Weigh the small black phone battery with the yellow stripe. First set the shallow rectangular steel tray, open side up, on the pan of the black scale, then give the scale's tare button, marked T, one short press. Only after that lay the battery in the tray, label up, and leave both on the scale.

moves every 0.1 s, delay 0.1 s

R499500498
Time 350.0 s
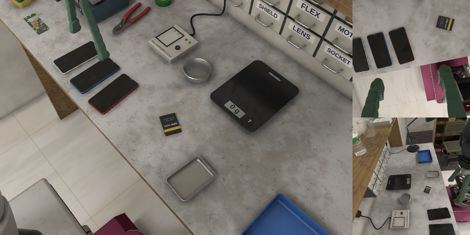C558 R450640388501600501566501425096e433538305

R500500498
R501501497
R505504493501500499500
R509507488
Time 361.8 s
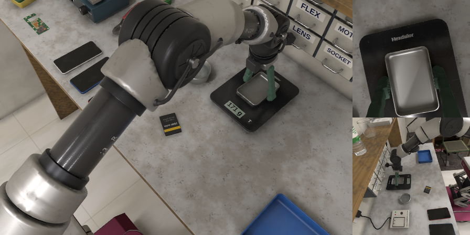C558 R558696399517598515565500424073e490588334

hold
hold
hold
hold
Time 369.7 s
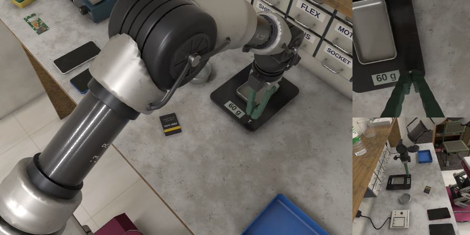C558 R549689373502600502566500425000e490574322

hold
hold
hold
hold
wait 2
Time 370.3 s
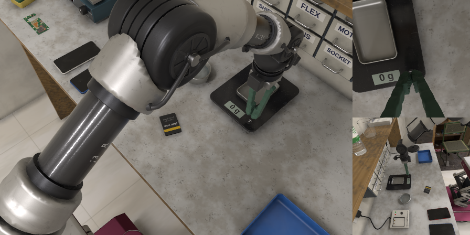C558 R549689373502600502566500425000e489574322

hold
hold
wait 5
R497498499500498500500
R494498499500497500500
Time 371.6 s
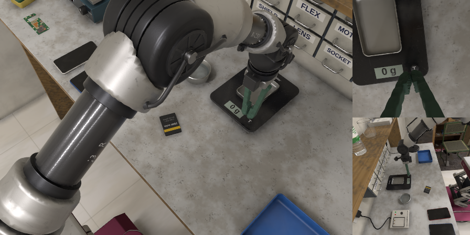C558 R545689373501600502572500430004e488572322

R475499498500486500500
R473499499500485500516
R472498499500485500500
R471498499500484501510
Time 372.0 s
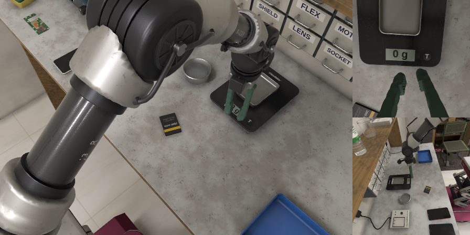C558 R535689373501600502584500446023e484567320

R471498499500484501500
R472499499500484500509
R472499499500485500500
R472498499499485500510
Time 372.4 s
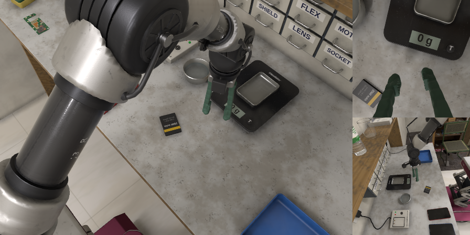C558 R523689373501600502595500468041e480562319

R473497499499484500500
R472497499500484501510
R472498499500485501500
R471498498500485500505
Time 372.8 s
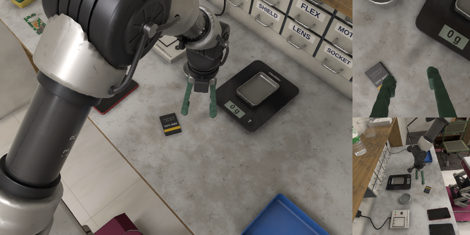C558 R511688373500600502600500491060e476558318

R471499498500484500500
R472500498500484500500
R477506499500485500500
R482511500500487500500
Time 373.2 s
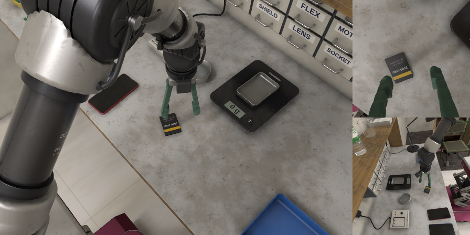C558 R501688372500600502599500512065e471555317

R489513500499492501500
R495513499500496501500
R498510499
R499505499
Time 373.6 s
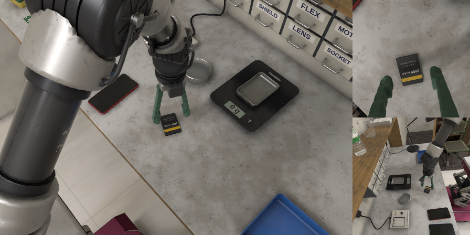C558 R494694373499600501596501528065e472557320

hold
R499500499
hold
hold
R499500500500500499494
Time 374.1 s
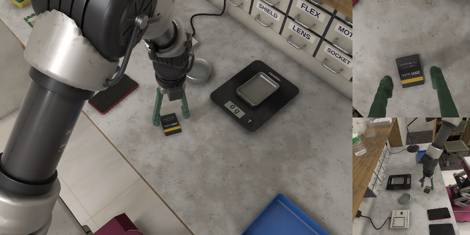C558 R494695373498600502596501528065e473558320

R499502500
R498504500
R498505500
R498505500
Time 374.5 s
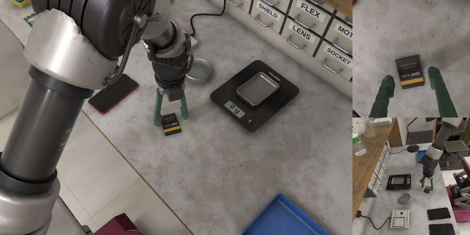C558 R494696373499600502596500528059e472559321

R498504500
R498504499
R499504499
R500505500
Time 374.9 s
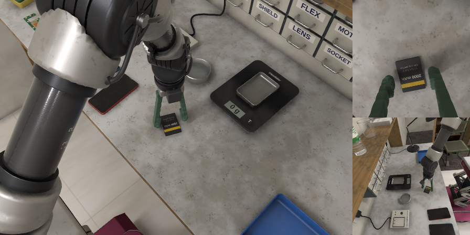C558 R494698373499600502596500528059e473560323

R500504500
R499502499
R499501499
R499502499
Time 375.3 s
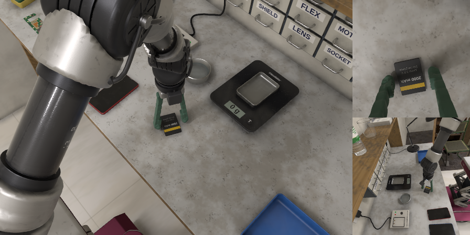C558 R494701373499600502596500528059e473561324

R499502499
R499502499
R500502499
R500502500
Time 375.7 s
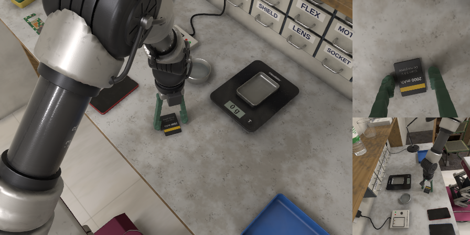C558 R494702373499600502596500528059e474562324

R499499499
hold
hold
hold
hold
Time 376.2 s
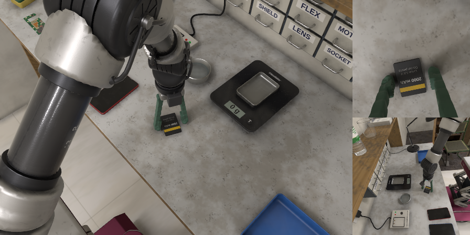C558 R494702373499600502596500528059e474562324

hold
R499499499500500500492
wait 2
R499499499500500499500
R499499499500500499492
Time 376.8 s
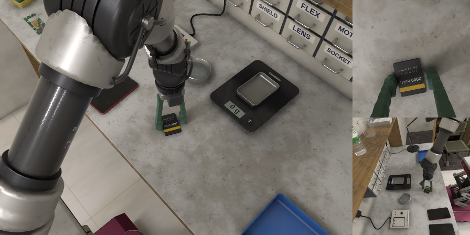C558 R494702373499600502596500528052e474562324

hold
R499499499500500500492
hold
hold
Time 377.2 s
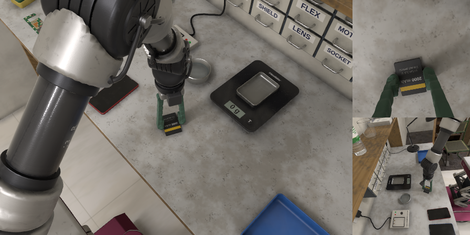C558 R494701373500600502596500528040e473562324

hold
hold
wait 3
R499500499500500500500
hold
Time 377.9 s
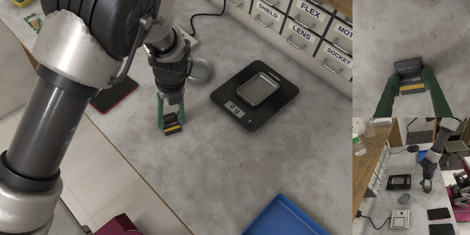C558 R494701373499600501596500528039e474562324

R499500499
hold
R499500499500500499511
hold
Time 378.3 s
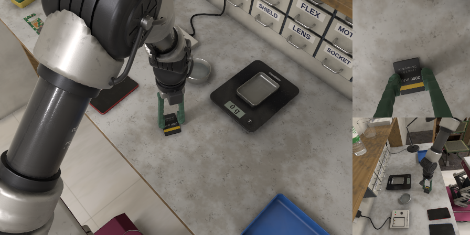C558 R494700373499600501596501528036e474562323

hold
hold
R499500499500500500510
R498501499
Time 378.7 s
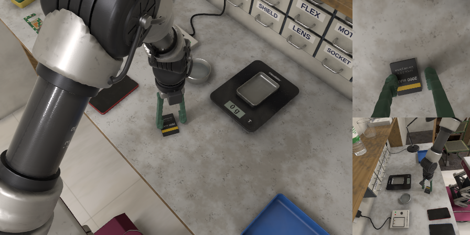C558 R494701373499600501596500528047e473561324

R497502498
hold
hold
hold
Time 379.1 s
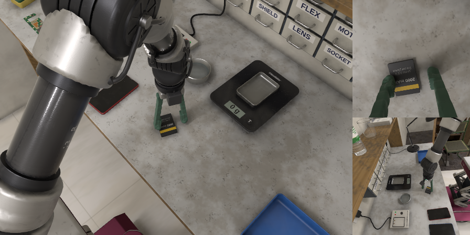C558 R494701373499600501596501528057e473562324

hold
hold
R498498499
R498496499
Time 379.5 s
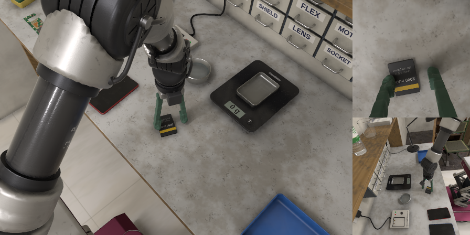C558 R494701373499600501596501528057e474562324

R497496499
R496498499500500499506
R493499498
R491500496
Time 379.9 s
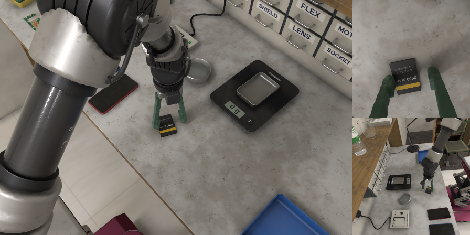C558 R493700373499600501596500528057e472561323

hold
R497501499
R499503500
R499504500500500500492
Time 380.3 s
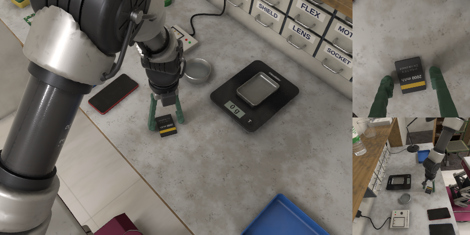C558 R491700372500600501596500528063e471560324

R499503499
R499502499
R499502499
R499501500
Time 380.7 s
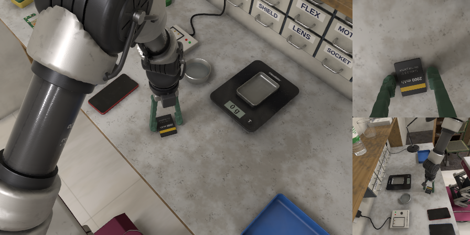C558 R491702372500600501596500528055e471561325

hold
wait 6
R499501500500500500495
hold
hold
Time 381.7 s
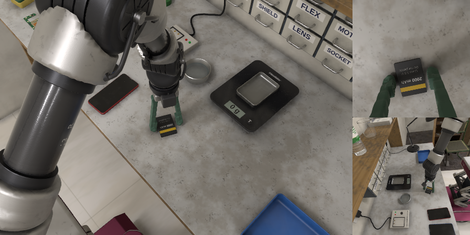C558 R491702372499600501596500528056e472561325

hold
hold
hold
R498501499501500500495
hold
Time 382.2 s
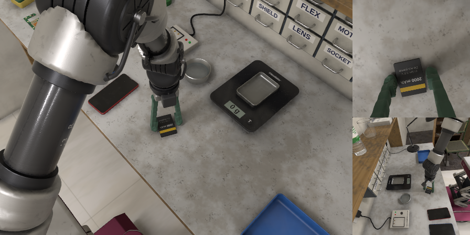C558 R491702372499600501596500528049e472561325

hold
hold
R500501499500500499497
hold
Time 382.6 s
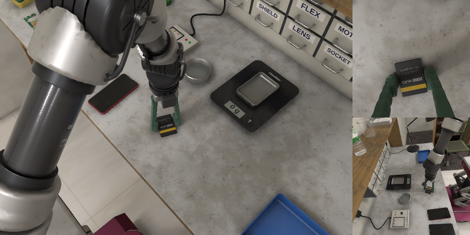C558 R491702372499600502596500528047e472561324

hold
R499502499500500500500
R499502499500500500496
hold
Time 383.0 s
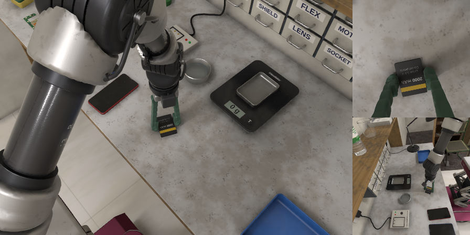C558 R491702372499600502596500528044e472561325

R499502499
hold
hold
hold
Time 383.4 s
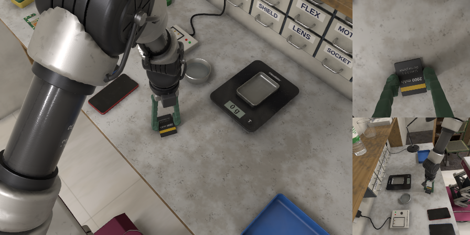C558 R491701372499600501596501528043e472561324

hold
hold
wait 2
R499502499
R499500499
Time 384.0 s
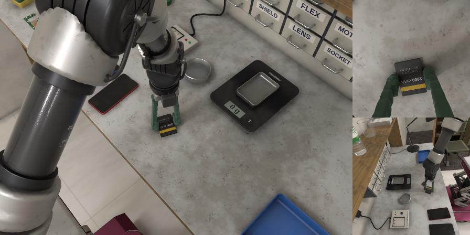C558 R491701372499600501596501528043e472561324

R499499499
R498499499
R498497499
R499495499
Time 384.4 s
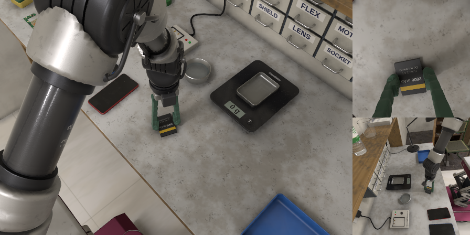C558 R491701372499600501596500528042e472561324

R499494499
R499494499
hold
hold
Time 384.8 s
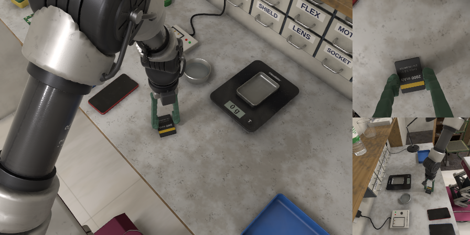C558 R491699372499600502596500528041e471559323

hold
R498499499500500500514
R497499499
R497501499
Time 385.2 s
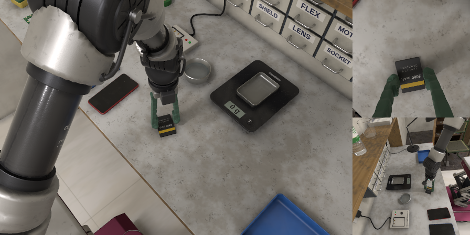C558 R490699372499600502596500528049e471559323

R498503499
R499504499
R500504500500500500496
R500504500
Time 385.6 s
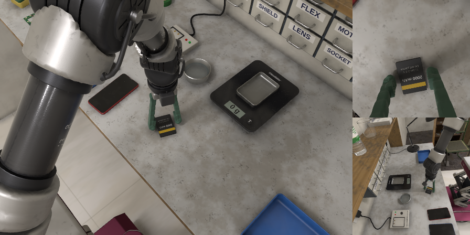C558 R490700372499600501596500528055e471560324

R499503499
hold
R499500499
R499500499500500500496
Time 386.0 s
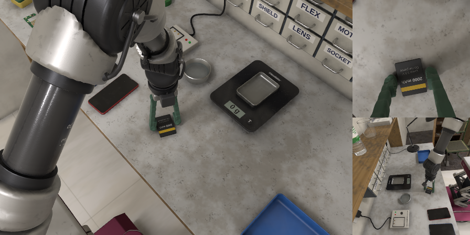C558 R490701372499600501596500528051e471561324

hold
R499499499500500500496
hold
hold
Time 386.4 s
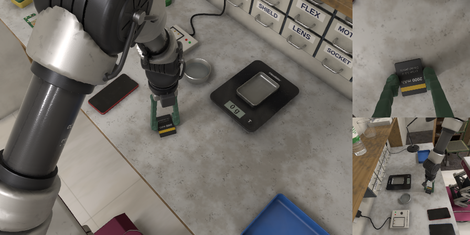C558 R490701372499600501596501528043e471561324

hold
hold
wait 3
R498500499500501499500
R497500499500502499500
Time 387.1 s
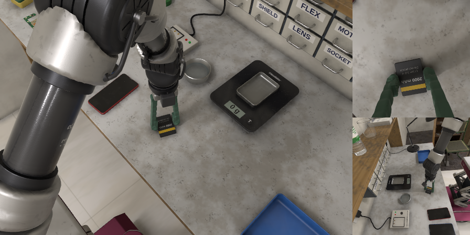C558 R490701372499600501596501528043e472561324

R495500498501503500500
R494501497501505500500
R492501497500508500500
R490501497500509500500
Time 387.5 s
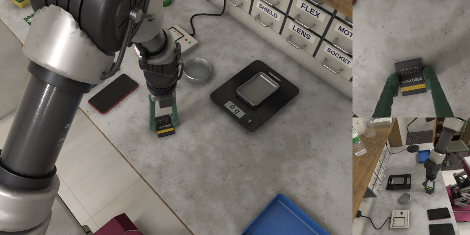C558 R489701372499600502597500523043e470560324

R490501497500510499500
R490501497500511499500
R488501497500512500500
R488501497500512500500
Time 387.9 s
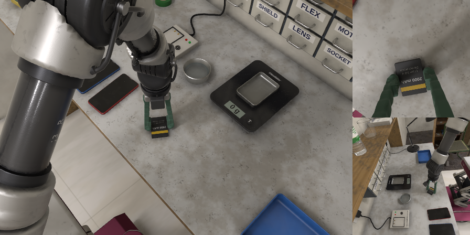C558 R486701371500600502600500508043e467559325

R488501497500512500500
R488501497500512500500
R488501497500511500500
R489501497500511500500
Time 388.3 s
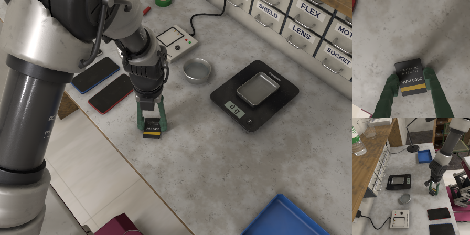C558 R481701370500600502600501490043e463558326

R488501497500512500500
R489501497500512499500
R489501498500512499500
R488501498500512500500
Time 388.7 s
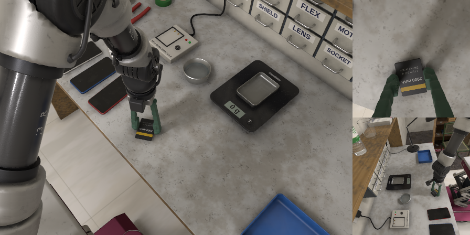C558 R477701370500600503596501474043e458557327

R488501497499512500500
R488501496499511500500
R488501496500511500500
R489502496500512500500
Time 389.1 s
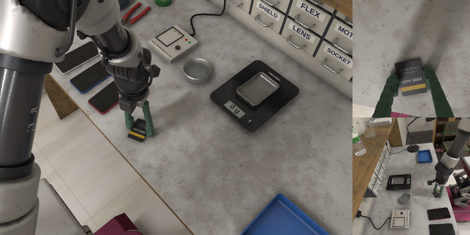C558 R473701369500600502590501457043e454556329

R490502496500512500500
R489502496500512500500
R488502496500511499500
R488502496499511499500
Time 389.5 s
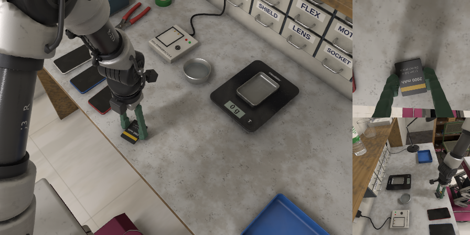C558 R470701368500600503583501444043e451555329

R488502496499511500500
R489502497500510500500
R491502497500508500500
R492502497499507500500
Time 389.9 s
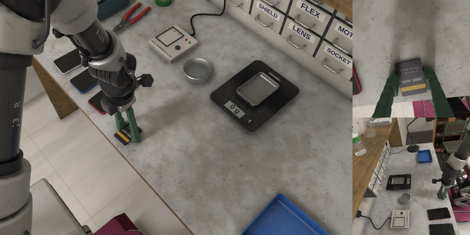C558 R466701367501600503572501431043e447555329

R494501498499504500500
R496501498499502500500
hold
R498502499500501499500
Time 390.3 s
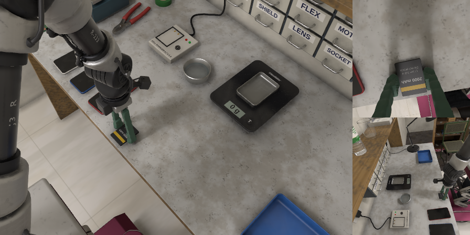C558 R464701366501600502566501425043e445555330

hold
hold
R497502498
R496502497
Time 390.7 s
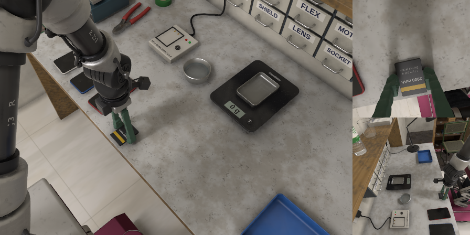C558 R463701366501600503566501424043e445554330

R495502495
R493501495
R492501494
R492501494
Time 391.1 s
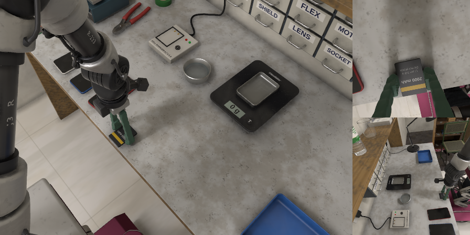C558 R462701365501600503565501424043e444554329

R493501494
R493502494
R493502494
R493502494
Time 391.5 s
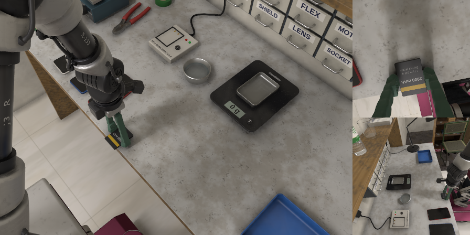C558 R460701364501600503565501424043e443553329

R494501495
R494501495
R495501496
R496501496
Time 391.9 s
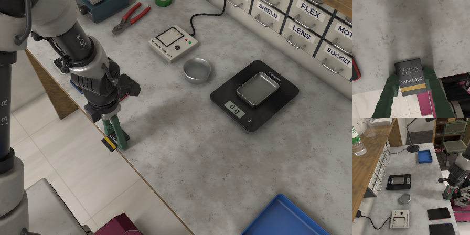C558 R458701362501600503565501424043e442553328

hold
hold
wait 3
R498501498
R498500498
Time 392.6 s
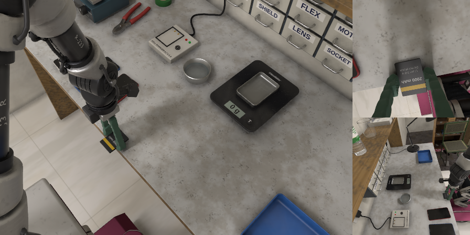C558 R457701361501600503565501424043e441553328

R498499498
R499499498499500500506
R499498499
R499498499500500500516
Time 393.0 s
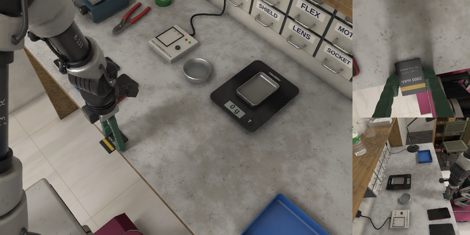C558 R457701361501600502565501424047e441552328

hold
hold
hold
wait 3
R498499499501500499500
